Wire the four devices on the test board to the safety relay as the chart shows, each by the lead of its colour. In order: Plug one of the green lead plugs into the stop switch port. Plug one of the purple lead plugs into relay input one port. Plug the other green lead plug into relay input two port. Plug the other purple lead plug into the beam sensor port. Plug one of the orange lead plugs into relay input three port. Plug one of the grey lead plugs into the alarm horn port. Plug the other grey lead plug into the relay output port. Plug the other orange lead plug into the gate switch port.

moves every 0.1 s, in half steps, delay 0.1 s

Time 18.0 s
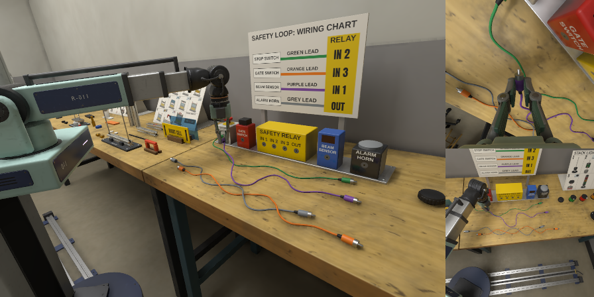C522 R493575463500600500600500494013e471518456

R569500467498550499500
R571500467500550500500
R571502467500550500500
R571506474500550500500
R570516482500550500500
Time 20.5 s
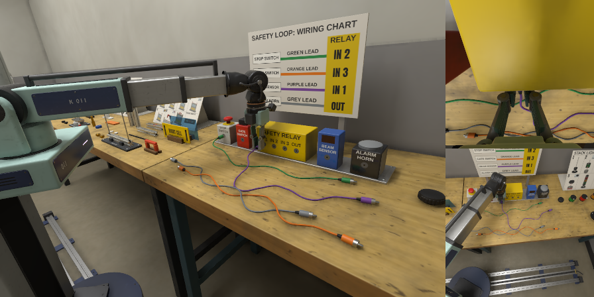C522 R522582459500600500572500431013e498524454

R522500524
R519500520
hold
R505500506
R499500497
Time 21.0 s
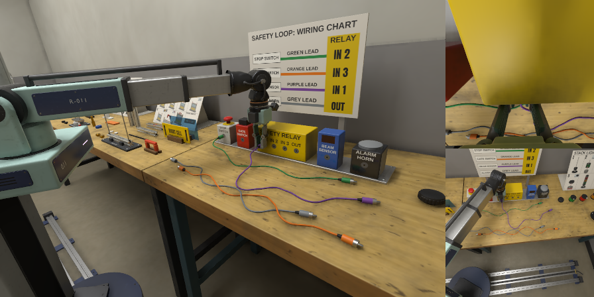C522 R524582461499600499572500431013e500524456

R497500497
hold
hold
R496500499500500500519
hold
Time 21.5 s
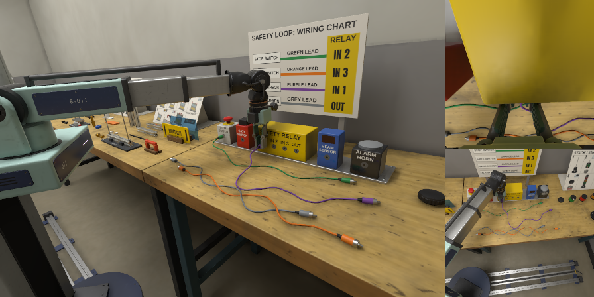C522 R524582461500600500572500431013e499524455

hold
hold
hold
hold
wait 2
R488478486500504500500
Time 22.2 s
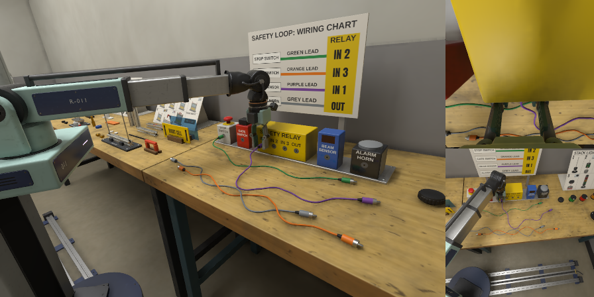C522 R524582461500600500572500431032e499524455

R478456470500508500500
R478438449500522500500
R492438437500534500500
R521458431499544502500
R550476427500548500500
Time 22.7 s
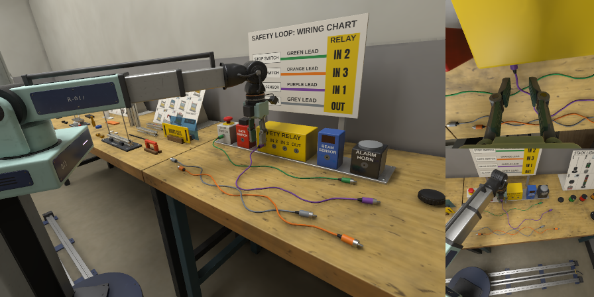C522 R522572452500600500561500421032e497516447

R568490429500550500500
R577498427500550500500
R579500428500550500500
R579500428500550500500
R579500428500550500500
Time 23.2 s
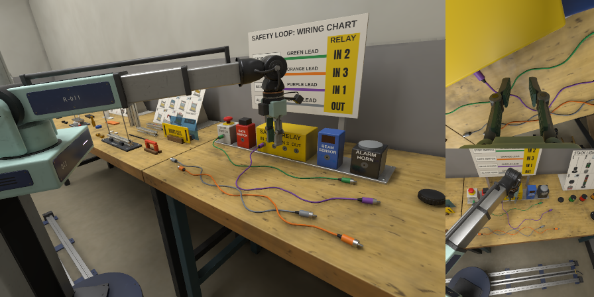C522 R536571438500600500531500405032e511515435

R577500427500550500500
R577500427500550500500
R577502427498550499500
R578502430498550499500
R579504428498548499500
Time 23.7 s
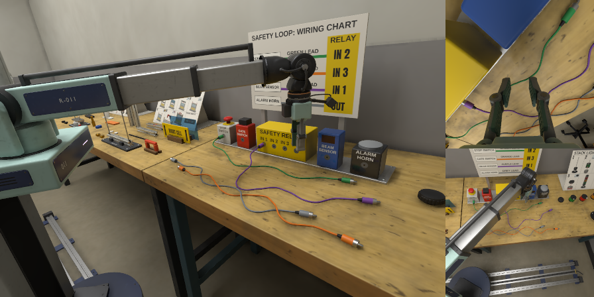C522 R552571424500600500496500400032e527515423

R578506430500548500500
R579510428500550500500
R578516430500550500500
R576522431500550500500
R570526436500546500500
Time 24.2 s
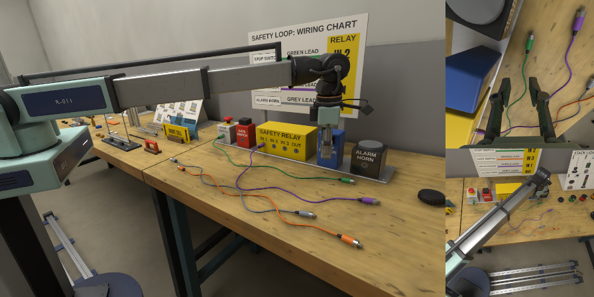C522 R567574410500600500463500407032e542517411

R562526442500542500500
R544520459500530500500
hold
hold
hold
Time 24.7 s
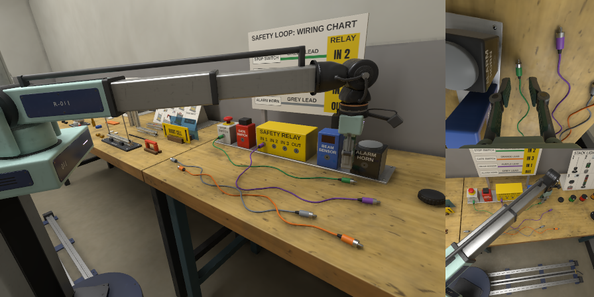C522 R576577402499600500446500416032e551520404

hold
R499528504498498499489
R496556505498496499500
R496576507
R498574506
R499554504
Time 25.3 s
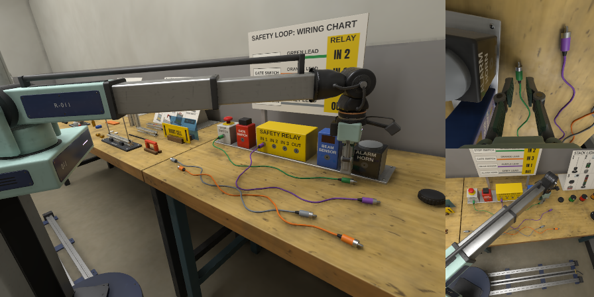C522 R575585403500600500447499415021e550529405

R499534502
hold
hold
hold
R500500500500500500479
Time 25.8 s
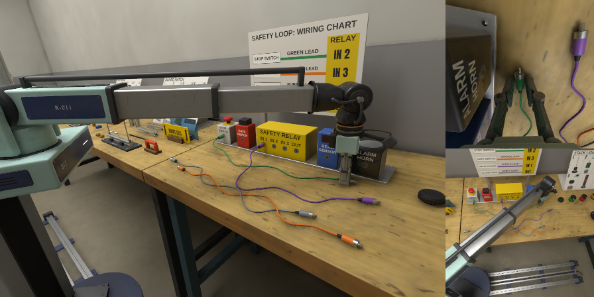C522 R575591403500600500447499415021e550532405

hold
hold
hold
hold
hold
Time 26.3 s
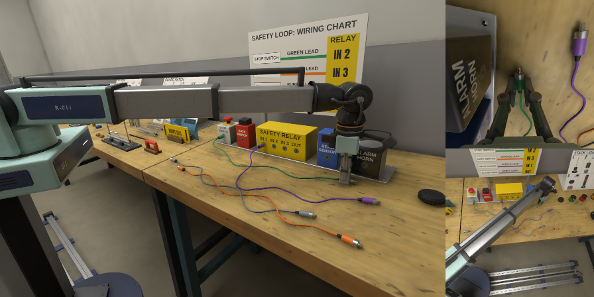C522 R575591403500600500447499415013e550532405

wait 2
R492474491
R483446486500496500500
R471422487500484500500
R459418498502470501500
R447432517502458501500
R437452535500452500500
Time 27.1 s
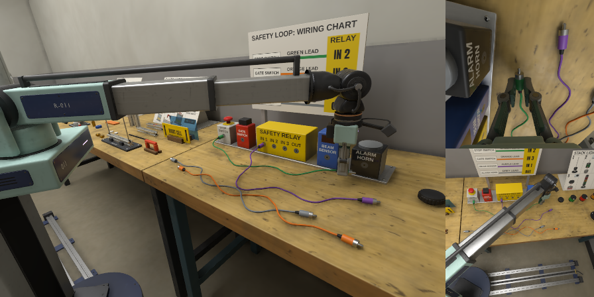C522 R570580402500600500455500410013e545521404

R432472552500450500500
R429488562500450500500
R429496568500448500500
R429498568500448500500
R430498570500448500500
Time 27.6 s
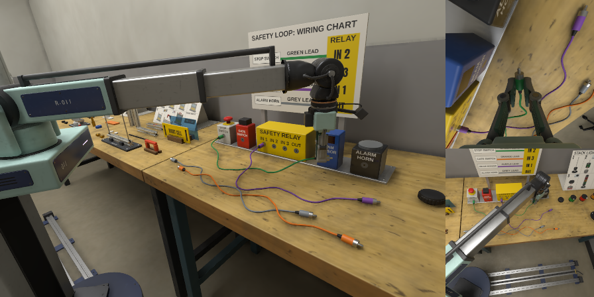C522 R557575412500600500488500401013e530518415

R430500570500450500500
R431500569502450501500
R431500569502450501500
R429500568499448502500
R428500570500448500500
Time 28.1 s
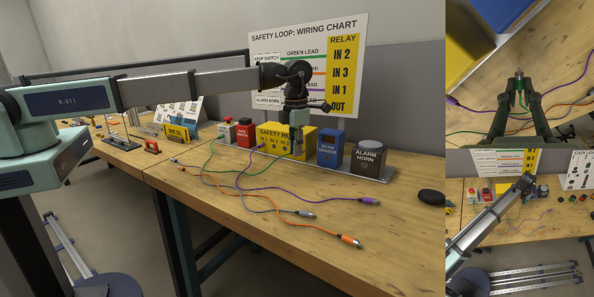C522 R543575426500600500523500403013e516518426

R428500570500448500500
R432502571500448500500
R442510574500448500500
R454522576499450502500
R476534572502456501500
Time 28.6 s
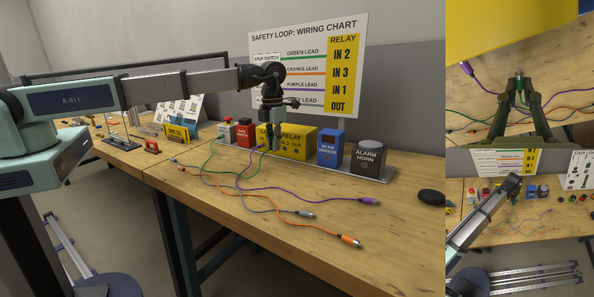C522 R530575440500600500556500417013e504519439

R496542561502462501500
R506534542502474501500
hold
hold
R501502503
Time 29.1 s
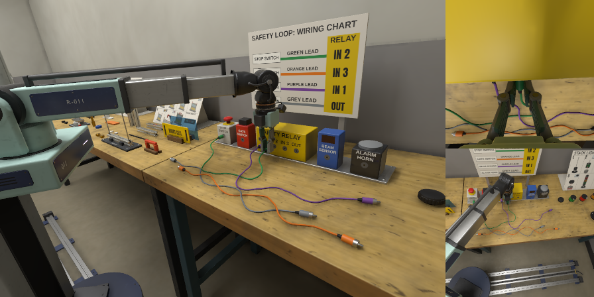C522 R528582450500600500572500431013e504524445

hold
hold
R505500504
R510500509
R515500513
R517500518
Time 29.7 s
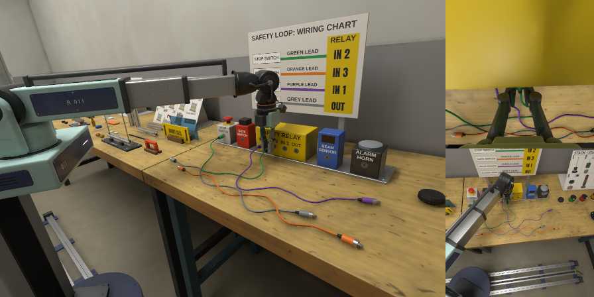C522 R529582451500600500572500431013e505524447

R521500519
R521500521
R521500519
R516500515
R508500507
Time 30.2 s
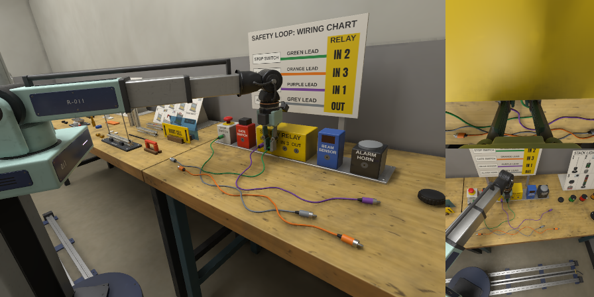C522 R532582453499600500572501431013e508524449

R497500497
R497500495
hold
hold
R497500497498500499519
hold
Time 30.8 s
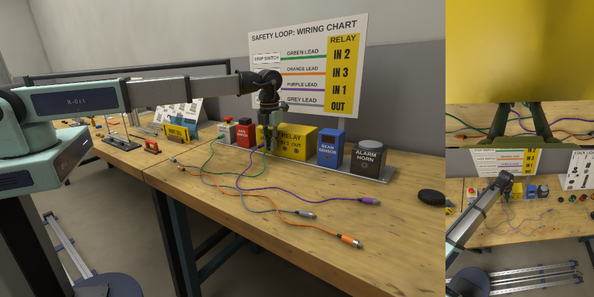C522 R532582453500600501572501431013e507524449

hold
hold
hold
hold
R486476485500504500500
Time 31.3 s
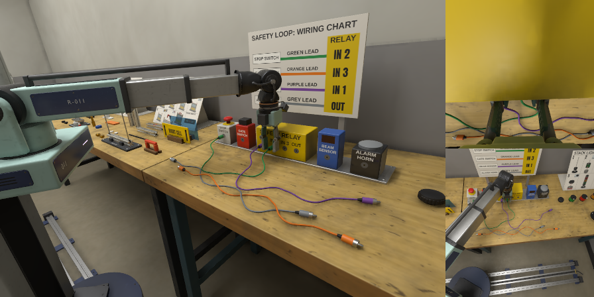C522 R531582453500600500572500431032e507524449

R475452467500508500500
R479436439500522500500
R496440417500534500500
R528460404500544500500
R553478397500548500500
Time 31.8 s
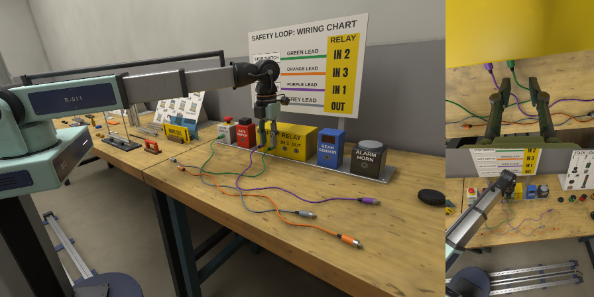C522 R530572441500600500561500421032e505516439

R569492393500550500500
R575500393500550500500
R577500392500550500500
R577500394500550500500
R579500393500550500500
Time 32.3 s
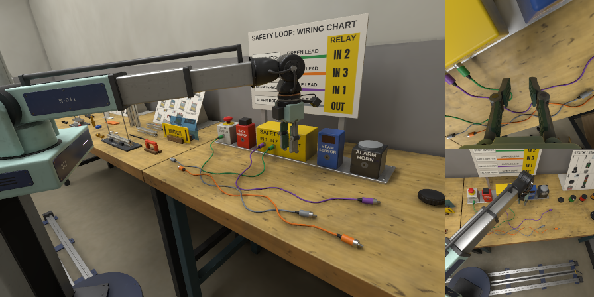C522 R544571421500600500531500405032e519515421

R577500392500552500500
R577500394500550500500
R577502394500550500500
R577504394498550499500
R577510394498550499500
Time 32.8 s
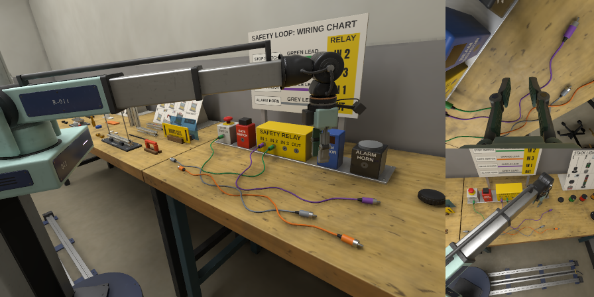C522 R560571400500600501496501400032e535515402

R577516394498550499500
R576524398500550500500
R569528406500546500500
R558528420500540500500
R537520447500526500500
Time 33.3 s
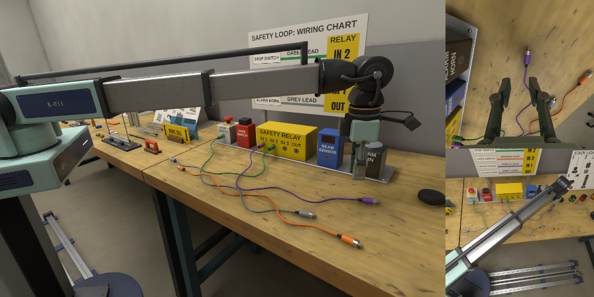C522 R574576380500600500464500407032e550519384

R519512472
hold
hold
hold
R499528502
R499556504
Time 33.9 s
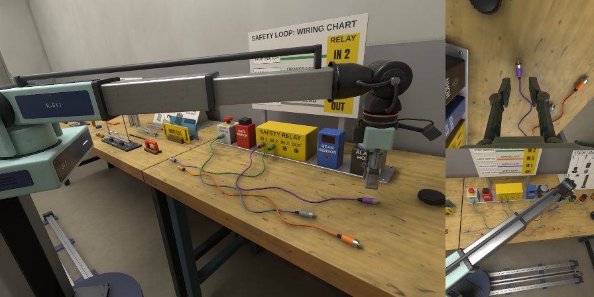C522 R577577377500600500459500409032e552521381

R499576504
R501574504
R499554502
R499534502
hold
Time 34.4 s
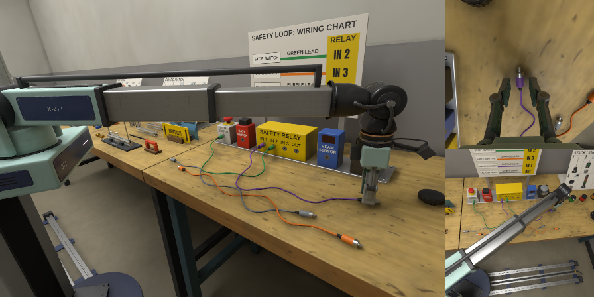C522 R576590377500600500459500409032e552532382

hold
hold
R500500500500500500468
hold
hold
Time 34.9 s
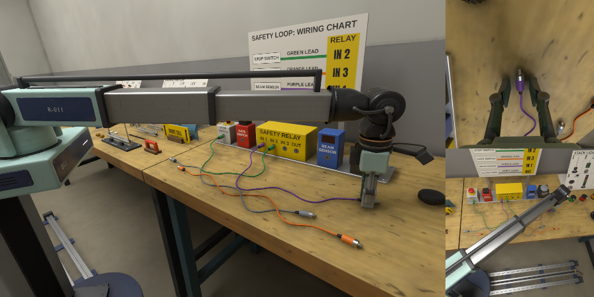C522 R576591378500600500459500409028e552532382

hold
hold
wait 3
R499480504500490500500
R495460509500480500500
R493440515500468500500
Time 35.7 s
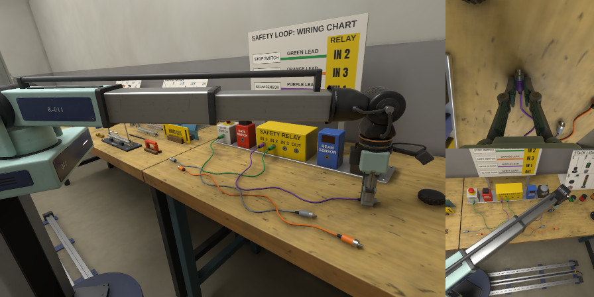C522 R576590378500600500461500408013e552530382

R489436522500460500500
R485440529500456500500
R480448538500454500500
R476458545500452500500
R473468552500452500500
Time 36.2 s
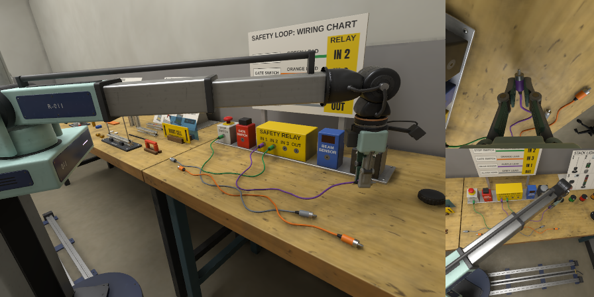C522 R574578383500600500487500401013e549520388

R472480558500452500500
R468490561500452500500
R468496561500452500500
R468498563500452500500
R468500563500452500500
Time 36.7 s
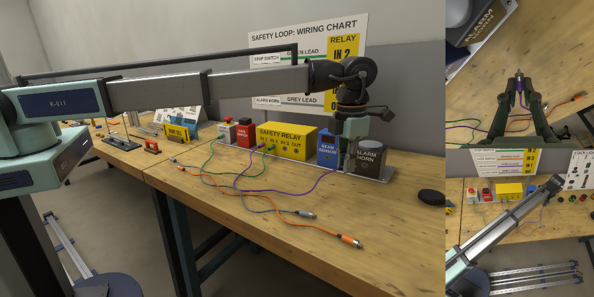C522 R568575394500600500520500402013e542518398

R468500563500452500500
R472504565500452500500
R476510564500452500500
R485518562502452501500
R496526561502452501500
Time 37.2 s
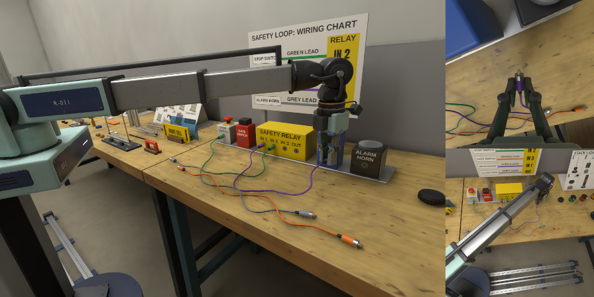C522 R562575407500600500551500414013e537519410

R508532557500458500500
R514536548500464500500
R513528533500476500500
hold
hold
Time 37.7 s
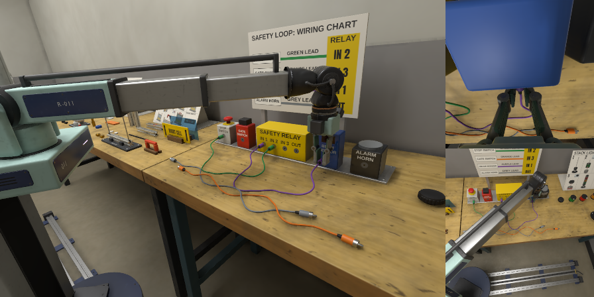C522 R563581417500600500571500430013e538524417

hold
hold
R506500506
R514500510
R518500516
R519500519
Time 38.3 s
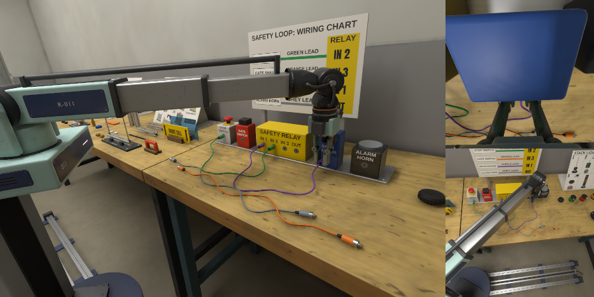C522 R564582418500600500572500431013e540524418

R521500521
R523500522
R521500521
R518502516
R508502507
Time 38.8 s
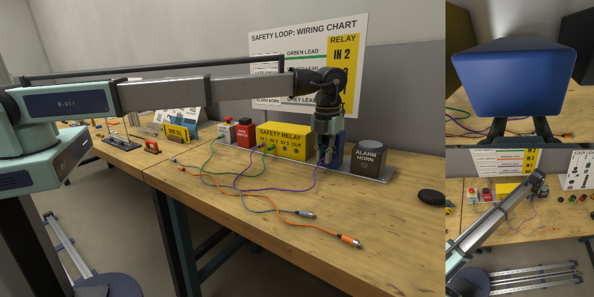C522 R567582421499600499572500431013e543524421

R499502497
R497502495
hold
hold
R498500499500500500519
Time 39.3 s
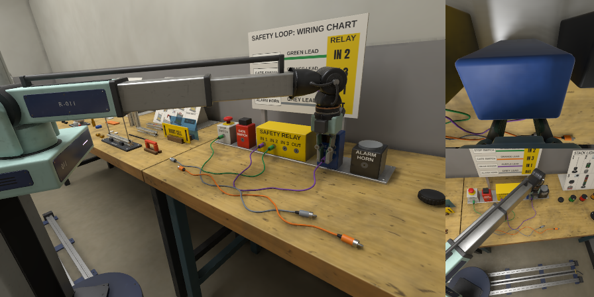C522 R567582421500600500572500431013e542524420

hold
hold
hold
hold
hold
R488480486500502500500
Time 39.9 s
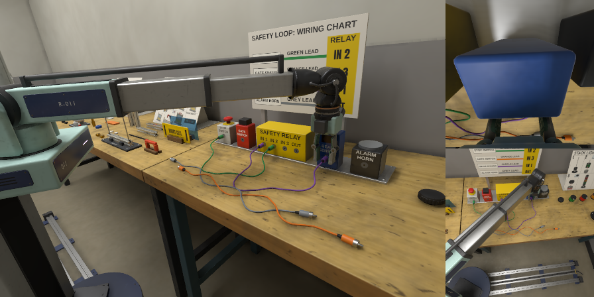C522 R567582420500600500572500431032e542524420

R475458471500506500500
R466444456500520500500
R463444449500534500500
R469460438500546500500
R476474428500550500500
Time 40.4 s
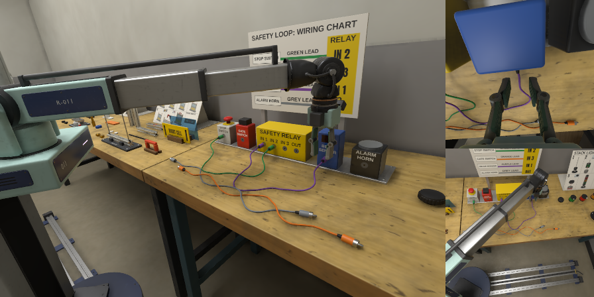C522 R561573412500600500561500421032e536517413

R481484421500552500500
R486494418499552502500
R486498416499552502500
R486500416500552500500
R487500414500552500500
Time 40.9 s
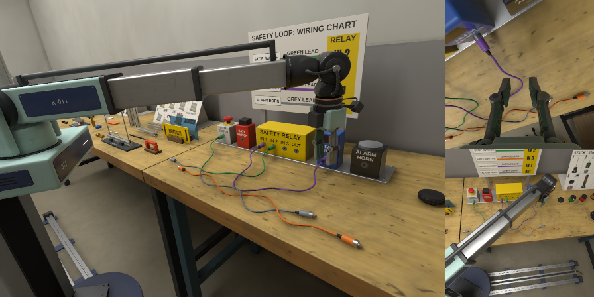C522 R558571396500600500529500404032e533515399

R486500416500552500500
R489500415500550500500
R488500417500550500500
R487500414498552499500
R486502416498552499500
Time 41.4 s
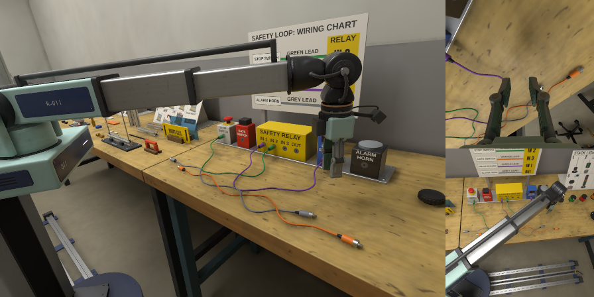C522 R556571380500600501494501400032e531515384

R486504416500552500500
R488506417500550500500
R488510417500552500500
R488512417499552502500
R488516417499552502500
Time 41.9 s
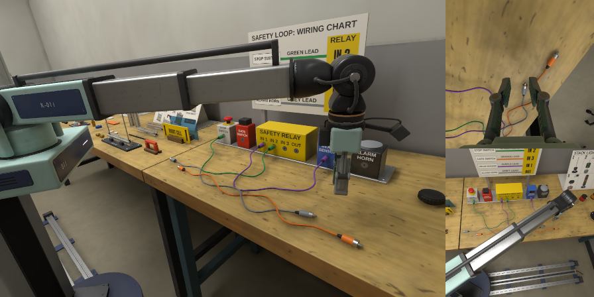C522 R553573363500600500460500408032e529516370

R488520417500550500500
R487524421500550500500
R489524427500546500500
R491518449500534500500
R496510472
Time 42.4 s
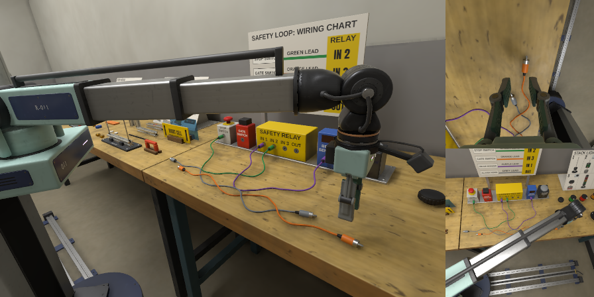C522 R551577348500600501433500426032e528520356

hold
hold
hold
R499530502498504499500
R497556503500508500500
R497576503500508500500
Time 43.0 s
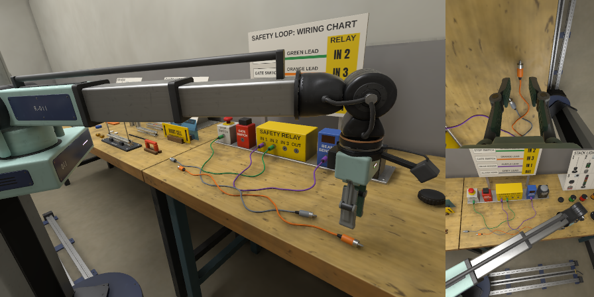C522 R551579347500600500430500429032e527523355

R497572501500506500500
R497554501
R500534500
hold
R500506500
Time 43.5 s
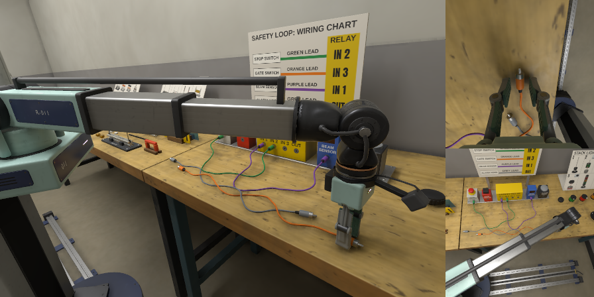C522 R550590347500600500427500432032e527532356

hold
R500500500500500500468
R500500500
hold
hold
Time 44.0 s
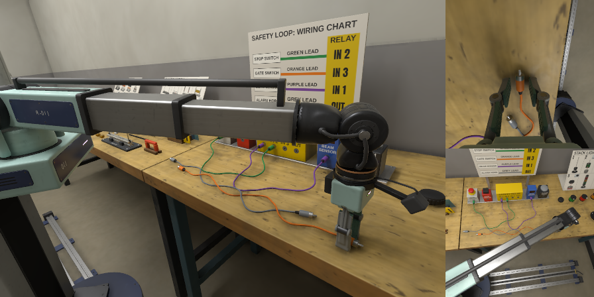C522 R550591347500600500427500432019e527532356

hold
hold
hold
hold
hold
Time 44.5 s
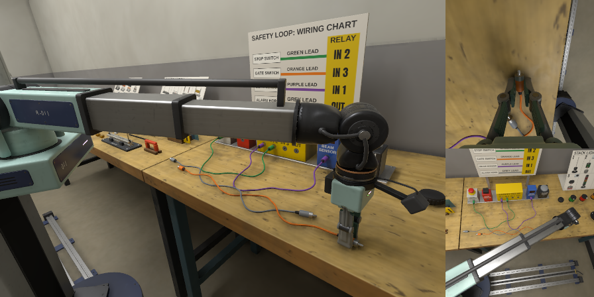C522 R550591347500600500427500432013e527532356

hold
hold
hold
hold
R498470508500490500500
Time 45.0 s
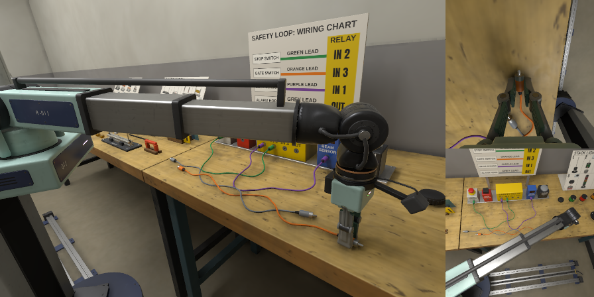C522 R550591347500600500427500432013e527532356

R497440518500480500500
R493416537500466500500
R489414555500458500500
R484432579500452500500
R481454597500448500500
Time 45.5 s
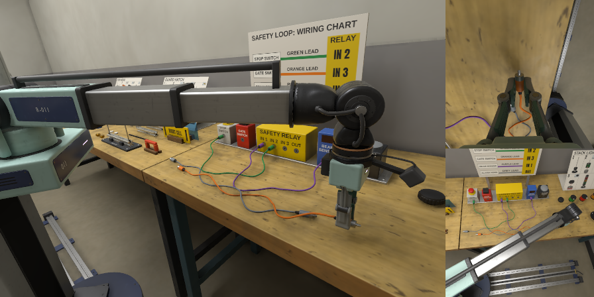C522 R549579353500600500440500420013e525521362

R478476611500446500500
R477490614500446500500
R477498616500448500500
R477500616500448500500
R477500616500448500500
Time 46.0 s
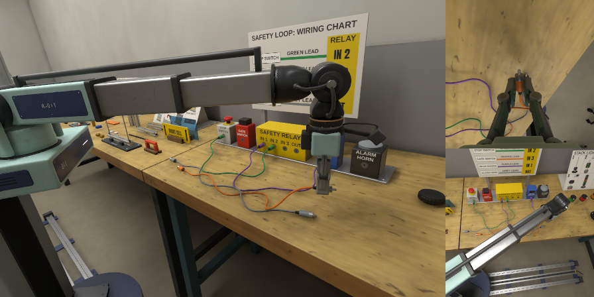C522 R545575375500600500473500404013e520518382

R478500619502448501500
R478500619502448501500
R477500616502448501500
R477500616500448500500
R477500616500448500500
